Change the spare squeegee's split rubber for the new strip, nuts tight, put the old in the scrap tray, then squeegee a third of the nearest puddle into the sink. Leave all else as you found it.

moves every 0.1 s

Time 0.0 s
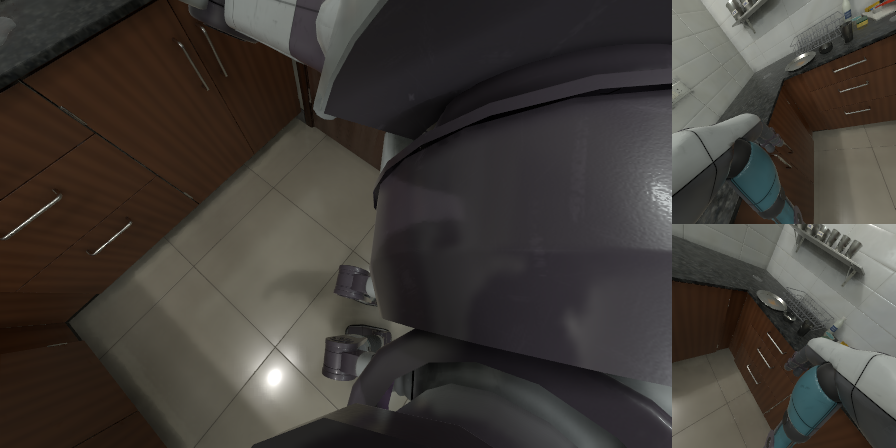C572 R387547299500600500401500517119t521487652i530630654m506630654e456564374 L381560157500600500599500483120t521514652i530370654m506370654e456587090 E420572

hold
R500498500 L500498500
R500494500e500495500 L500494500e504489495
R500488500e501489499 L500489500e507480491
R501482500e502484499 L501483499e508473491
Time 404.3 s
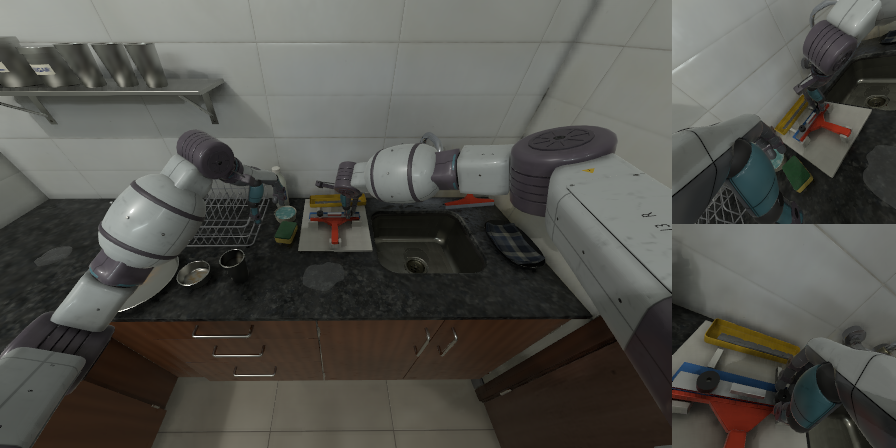C542 R515647428500600501530500595017t521541653i534578655m509578654e590549333 L450611388500600500460500409087t521495653i530389655m506388654e378614287 E500542

R500500500499516500500t503517494i498491497e483500505
R500501500500519500500t503519494i498489497m499491497
R500501500500519499500t503521493
R499501500500515499500
R499501500500510499500i498488496
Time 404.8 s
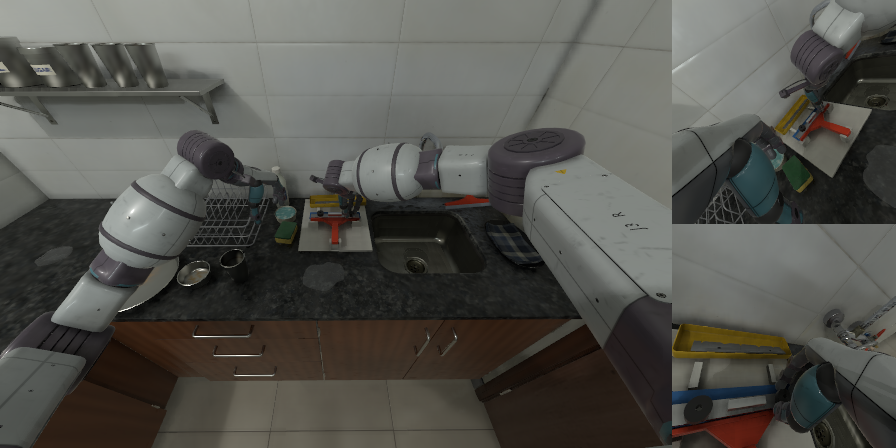C542 R515647428500600500556500583016t522541652i534578655m508578654e582551336 L450612388500600500460500409087t521495653i530389655m506388654e378614287 E500542

R499500500500507500500
R500500500499507500500
R500501500499507500500t502517495i498490497m500492497
R500500500500507500500m500493497
R500500500500511500500e486501503
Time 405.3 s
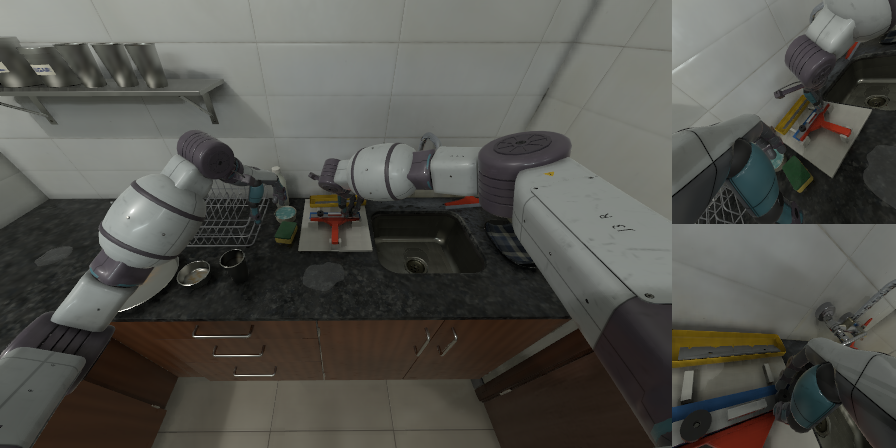C542 R515647428500600500568500574017t522541653i533578654m508578654e579552336 L450612388500600500460500409087t521495653i530389655m506388654e378614287 E500542

R500501501500516500500t502519494i499489497m500492497
R499500501500519499500t502517494i499490497m500493497
R499501500500519499500t502516495i499491497m500494498
R499501500500512500500t503517494i498491497m500493497
R500500500500505500500t503519494i498490497m500492497
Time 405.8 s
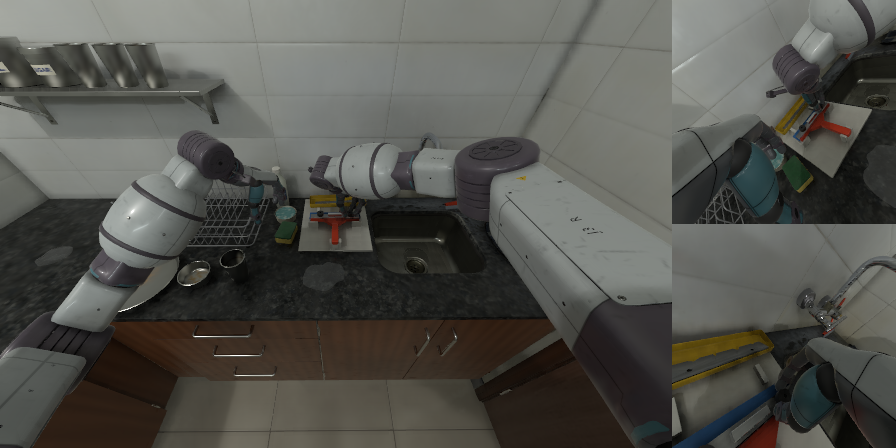C542 R515647428500600500585500553016t521541652i534578654m508578654e570555337 L450612388500600500460500409087t521495653i530389655m506388654e378614287 E500542

Rt503520493i498489496m500491496
Rm500491497
R500500500
hold
Rt502510497i499494498m500496498
Rt500499500i500499500m500500499
Ri500501500m500501500
Rt500499500
Ri500501500m500501500
Rt500499500i500501500m500501500
Rt500497500i500503500m500503500
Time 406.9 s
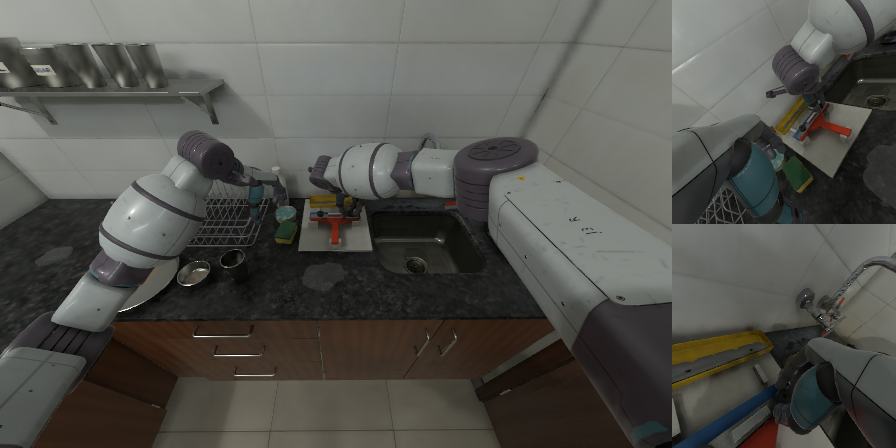C542 R515647429500600500585500553021t521538653i535580654m508580654e570555338 L450612388500600500460500409087t521495653i530389655m506388654e378614287 E500542

Rm500503500
Rm500503500
Rt500498500m500501500
R500500500500499500500t500498500i499500500m501500500
R500500501500498500500t501497500i499501500
R500500501500497500500t501498501m501500501
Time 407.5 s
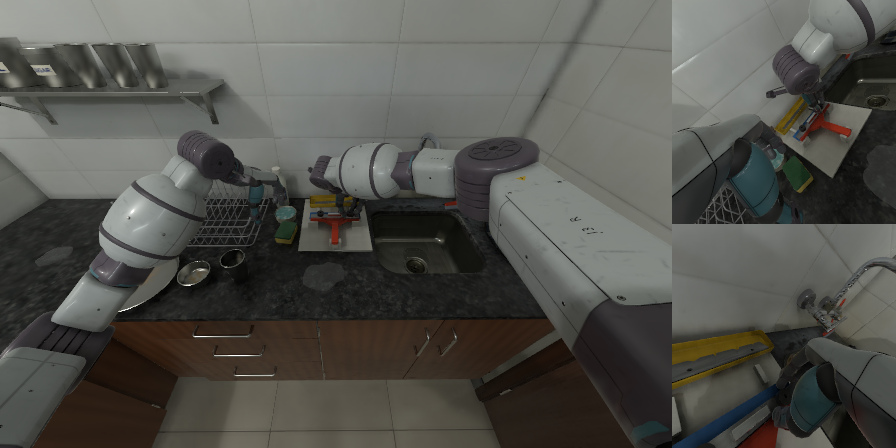C542 R515647429500600500584500554028t521534653i534583654m509583654e570555338 L450612388500600500460500409087t521495653i530389655m506388654e378614287 E500542

R500500500500496500500
R500500500500487500500e513492499
R500500500500471500500
R501499499500458500500e544486492
R503499498500453501500
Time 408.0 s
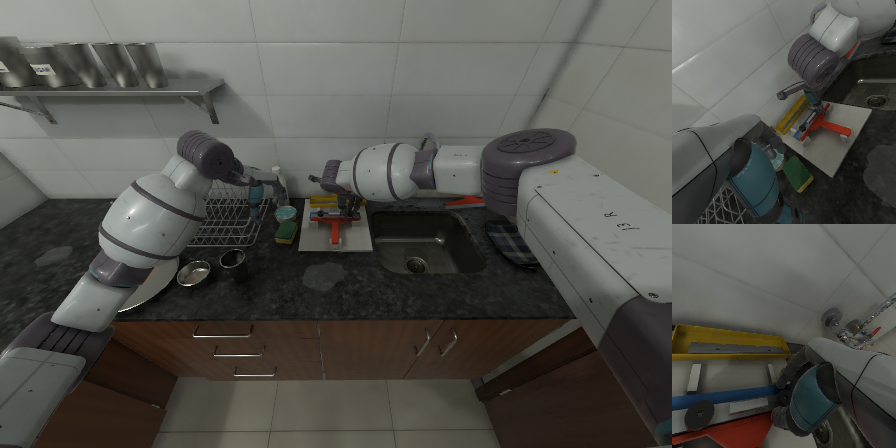C542 R515647429501600500552499585030t522533653i534583654m509583655e580551336 L450612388500600500460500409087t521495653i530389655m506388654e378614287 E500542

R502499499499452501500e546489488
R502501499499452501500
R500500500500454502500e535495488
R500499500500460502500e525492491
R500498500500464502500t500502500m500499500e515490494
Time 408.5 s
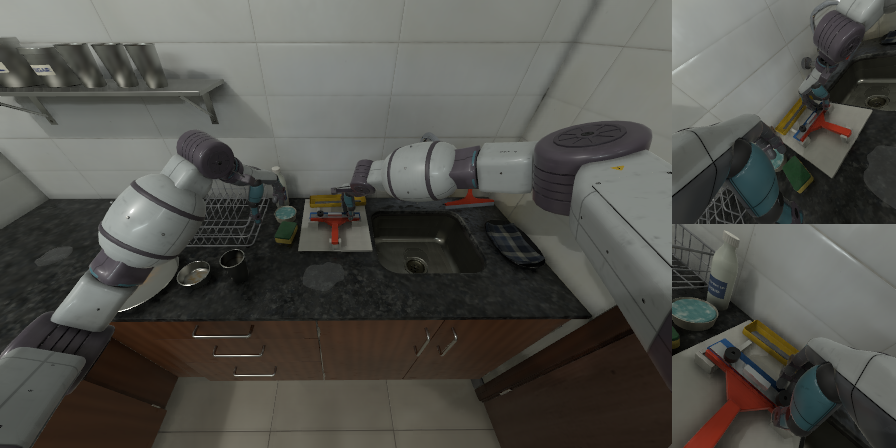C542 R515647428502600500478501598030t522533653i534583654m509583655e597547331 L450611388500600500460500409087t521495653i530389655m506388654e378613287 E500542

R501500500500475502500t500505500i500497501m500495500
Rt500506500i500493501m500494500
Rt500505500i500490500m500494500
Rt499500500i500494500m500499500
Rt500502499i500498499m500498499
Rt501512496i499495498m499494497
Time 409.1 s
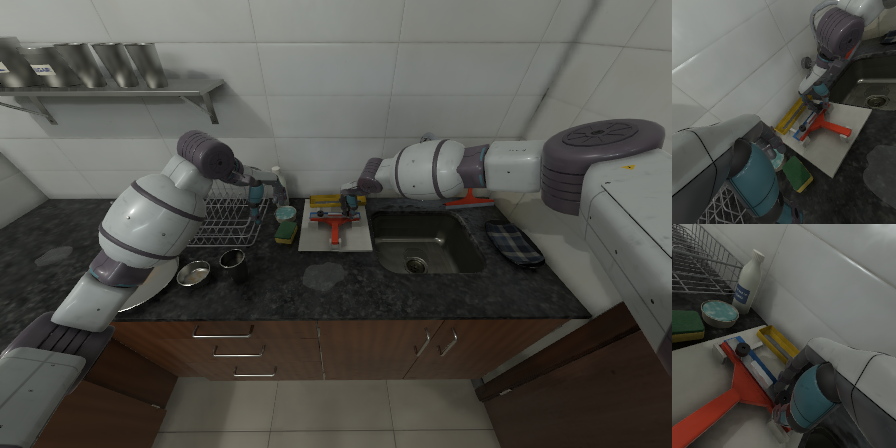C542 R515647428500600500463500593020t521537654i534576655m509579655e600546330 L450612388500600500460500409087t521495653i530389655m506388654e378614287 E500542

Rt502519494i498492497m499491496
hold
hold
Rt501516496
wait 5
R500500500500507500500
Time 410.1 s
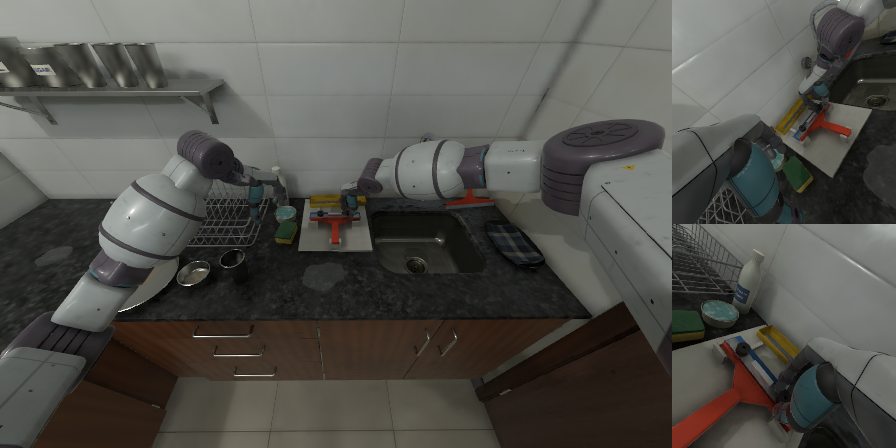C542 R515647428500600500463500593017t522540653i533575655m509578654e600546330 L450612388500600500460500409087t521495653i530389655m506388654e378614287 E500542

R500500500500515500500
R500500500500519499500e492497503
R500500500500520499500
R500499500500520499500
R500500500500520500500
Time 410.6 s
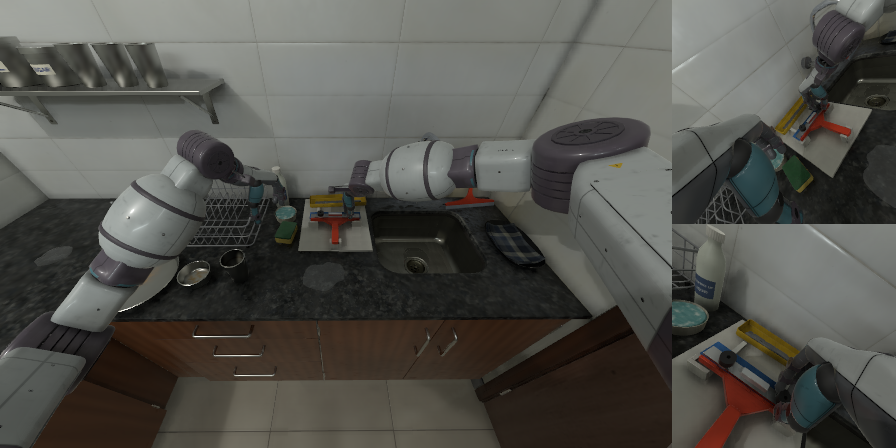C542 R515647428500600500496500600016t521540653i533575655m509578654e597546331 L450612388500600500460500409087t521495653i530389655m506388654e378614287 E500542

R500500500501520500500e487499505
R501499500501519499500
R500499500500519499500
R501500501499520499500t502518494i499491497m500490496
R501500500500520499500t503520493i499490497m500489496
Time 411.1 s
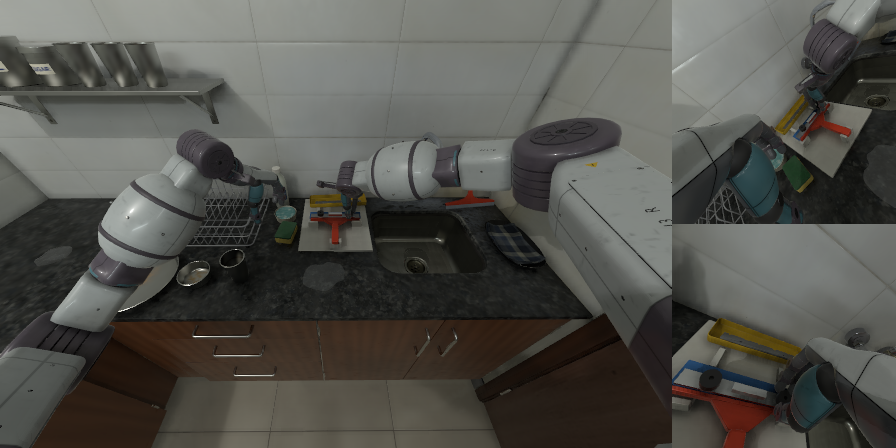C542 R515647428500600500530500595016t520540653i534575654m509578654e590547333 L450611388500600500460500409087t521495653i530389655m506388654e378613287 E500542

R501500500500520499500t503523492m499488495e481501505
R500500500500520500500i498490497
R500500500500520499500t504522493
R500500500500520499500
R500500500500520499500e478503504
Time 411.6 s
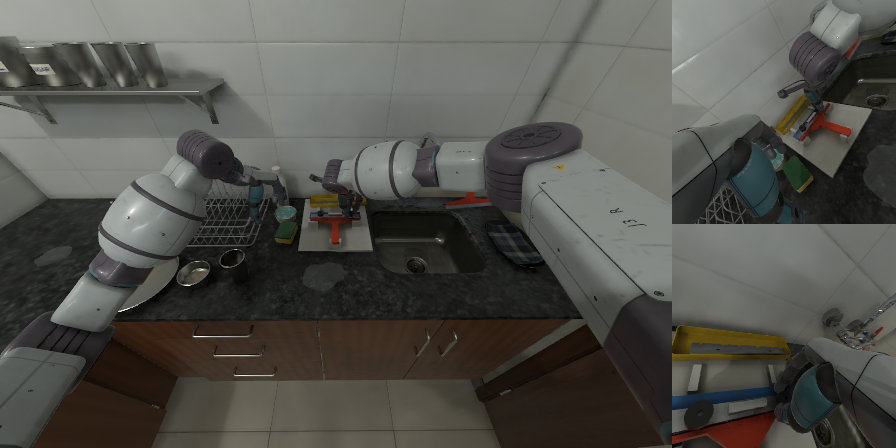C542 R515647429500600500561500579015t519540653i535574654m509578654e581549336 L450611388500600500460500409087t521495653i530389655m506388654e378614287 E500542

R501500500500520500500
R500499500500520500500t507523493
R500500500499520499500
R500500500499519499500
R500500499500512499500
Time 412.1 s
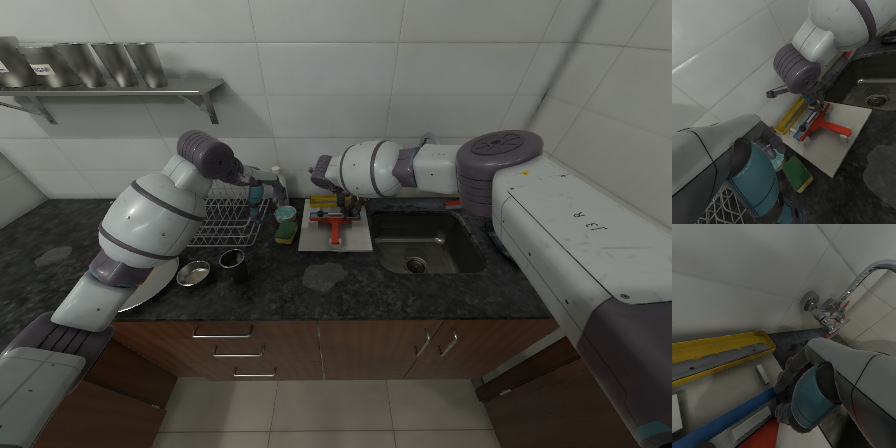C542 R515647429500600500584500555016t517540653i534573654m509579654e570552337 L450612388500600500460500409087t521495653i530389655m506388654e378614287 E500542

Rt510523492
R501500499500501500500
hold
R500500500500500500500
hold
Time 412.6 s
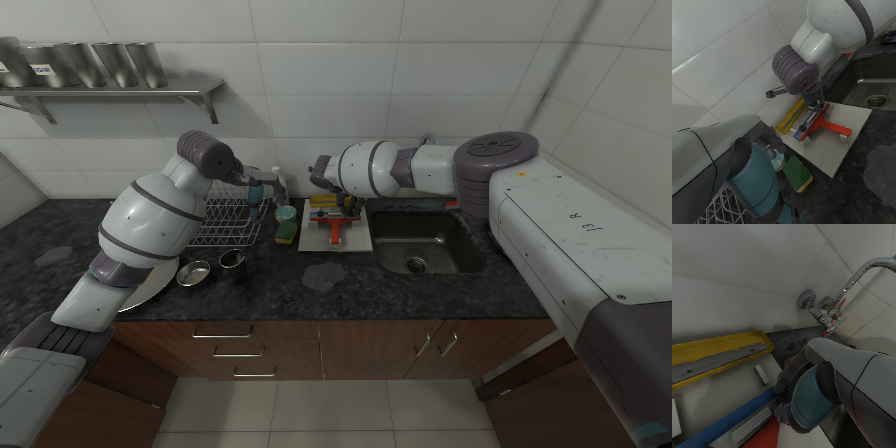C542 R515647429500600500584500554016t518540653i535573654m509579654e569553338 L450612388500600500460500409087t521495653i530389655m506388654e378614287 E500542

hold
Rt511523493i497491497m500486495
Rt510520494i497492497m500488496
Rt504508498i499497499m500495498
Rt499500500i501500500m499500500
Ri501500500m499500500
Rt501500500i500501500m499501500
R500500499t501500500i500501500
Rt501498500i500503500m500502500
Rt502494500i500508500m500506500
